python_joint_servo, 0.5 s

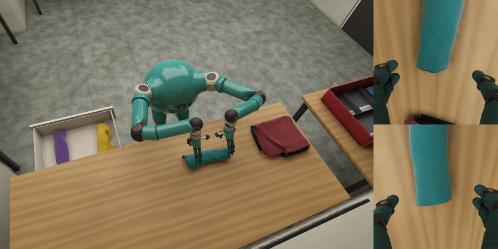R joints 130 48 -64 97 91 -101 79, 535 -31 898, 21 0 -98, 98 0 21, 122, tips 0 -70 145, 12 69 146, -12 69 146. L joints 123 70 -60 108 94 -100 67, 534 168 897, 21 0 -98, -98 0 -21, 120, tips 0 69 145, 12 -68 147, -12 -68 147. Torso joints 278. Base. Camera 1078 -364 2130, -50 24 -83, 31 95 8
right.servo_j([2.261, 0.836, -1.124, 1.702, 1.588, -1.771, 1.371])
right.gripper.move(0.122)
right.move_thumb(0.000, -0.070, 0.145)
right.move_index(0.012, 0.069, 0.146)
right.move_middle(-0.012, 0.069, 0.146)
left.servo_j([2.139, 1.221, -1.053, 1.892, 1.645, -1.747, 1.176])
left.gripper.move(0.120)
left.move_thumb(0.000, 0.069, 0.145)
left.move_index(0.012, -0.068, 0.147)
left.move_middle(-0.012, -0.068, 0.147)
torso.move(0.278)
base.move(0.000, 0.000, 0.000)

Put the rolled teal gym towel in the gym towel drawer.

right.servo_j([2.187, 0.836, -1.130, 1.607, 1.638, -1.772, 1.316])
right.gripper.move(0.112)
right.move_thumb(0.000, -0.063, 0.146)
right.move_index(0.012, 0.063, 0.148)
right.move_middle(-0.012, 0.064, 0.148)
left.servo_j([2.107, 1.103, -1.093, 1.704, 1.668, -1.767, 1.049])
left.gripper.move(0.107)
left.move_thumb(0.000, 0.063, 0.145)
left.move_index(0.012, -0.063, 0.147)
left.move_middle(-0.012, -0.062, 0.147)
